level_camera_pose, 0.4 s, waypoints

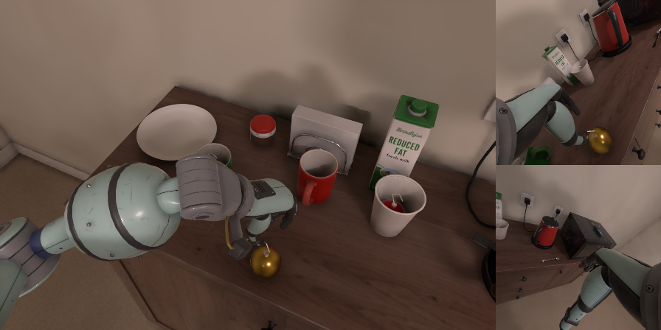R 198 302 -106, 0 100 0, 95 0 33, 96, tips 15 -12 123, 21 106 124, 4 106 125, -13 107 122. L 28 568 328, 1 100 0, -81 1 -58, 21, tips 15 -22 124, 15 -72 125, 6 -44 74, -10 -40 66. Camera 1561, -2 77 64, 100 2 0
R549575224500600500595500533096t500500500i500500500m500500500r500500500 L507642332501600500419501442021t500500500i500500500m500500500r500500500

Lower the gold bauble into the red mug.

L505644331500600500419500442021i499500500
